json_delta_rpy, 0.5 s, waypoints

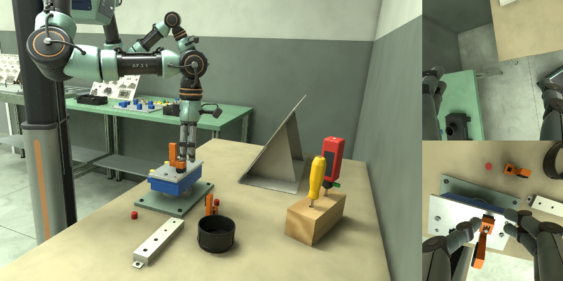R 395 -403 152, 0 -2 -100, -17 -99 2, 30, tips 0 -24 146, 12 23 147, -12 23 146. L 463 263 339, 47 0 -88, -63 -70 -33, 126, tips 0 76 145, 12 -74 147, -12 -74 147. Base. Camera 341 -1181 418, 14 95 -28, 99 -13 5

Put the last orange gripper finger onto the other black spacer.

{"right": {"position": {"x": 49.7, "y": -45.4, "z": -32.3}, "rotation": {"roll": 0.5, "pitch": -0.1, "yaw": 44.8}, "thumb": {"thumb_x": 0.0, "thumb_y": 0.8, "thumb_z": 0.0}, "index": {"index_x": 0.0, "index_y": -0.2, "index_z": 0.0}, "middle": {"middle_x": 0.0, "middle_y": 0.5, "middle_z": 0.0}}, "left": {"position": {"x": 0.7, "y": -0.1, "z": -0.3}, "thumb": {"thumb_x": 0.0, "thumb_y": -0.4, "thumb_z": 0.0}}, "base": {"forward": 0.0, "left": 0.1, "turn_left": 0.0}}
